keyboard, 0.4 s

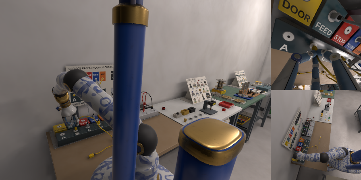R -365 519 826, 22 96 16, 77 -27 58, 2, tips 0 -6 146, 9 4 147, -10 5 147. Base. Camera 611, 2 30 95, 100 -6 0

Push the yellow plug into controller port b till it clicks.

> a1 f11 s2 x2 thumb 0 2 -1 index -2 -2 -1 middle 2 -1 -1
